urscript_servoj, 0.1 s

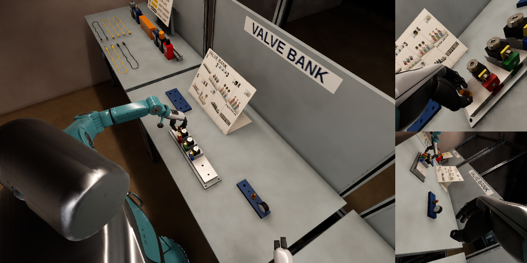R joints 7 28 8 111 71 -63 -60, 481 -260 172, 50 18 -85, 45 78 44, 30, tips 15 24 125, 24 69 125, 6 69 125. L joints 6 55 -7 91 56 -50 -2, 458 457 58, 0 0 -100, -99 12 0, 20, tips 20 -28 124, 26 -65 126, 7 -61 125. Torso joints 409. Base. Camera 182 -229 977, 30 53 -79, 87 -49 0
servoj([0.1200, 0.4936, 0.1434, 1.9385, 1.2401, -1.0979, -1.0399]) # right
rq_move(176) # right
set_thumb([0.015, 0.024, 0.125]) # right
set_index([0.024, 0.069, 0.125]) # right
set_middle([0.006, 0.069, 0.125]) # right
servoj([0.1037, 0.9592, -0.1284, 1.5880, 0.9802, -0.8748, -0.0384]) # left
rq_move(202) # left
set_thumb([0.020, -0.028, 0.124]) # left
set_index([0.026, -0.065, 0.126]) # left
set_middle([0.007, -0.061, 0.125]) # left
set_torso([0.409])
set_base([0.000, 0.000, 0.0000])

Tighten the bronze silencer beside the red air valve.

rq_move(175) # right
set_thumb([0.015, 0.024, 0.124]) # right
set_index([0.024, 0.069, 0.126]) # right
servoj([0.1143, 0.9758, -0.1375, 1.5724, 1.0464, -0.8702, -0.1210]) # left
rq_move(171) # left
set_thumb([0.016, -0.024, 0.125]) # left
set_index([0.025, -0.070, 0.126]) # left
set_middle([0.007, -0.071, 0.125]) # left
set_base([0.000, 0.000, 0.0001])
